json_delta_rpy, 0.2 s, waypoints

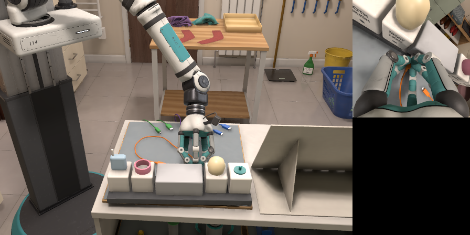R 753 146 910, 51 -49 -71, -82 -53 -22, 10, tips 0 -12 142, 9 -4 141, 4 8 141, -7 17 144, -15 -10 143. Base. Camera 1299 -414 1560, -64 56 -53, 67 75 0

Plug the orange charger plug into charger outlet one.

{"arm": {"position": {"x": 0.2, "y": -0.8, "z": 2.2}, "rotation": {"roll": 0.1, "pitch": -0.1, "yaw": 0.2}, "grip": 0.00, "thumb": {"thumb_x": 0.0, "thumb_y": 2.2, "thumb_z": -1.5}, "index": {"index_x": -3.4, "index_y": 1.9, "index_z": -1.9}, "middle": {"middle_x": -1.1, "middle_y": -3.3, "middle_z": -1.8}, "ring": {"ring_x": 0.6, "ring_y": -9.5, "ring_z": -4.4}, "little": {"little_x": 5.4, "little_y": 6.9, "little_z": -3.7}}, "base": {"forward": 0.2, "left": -0.2, "turn_left": 0.0}}
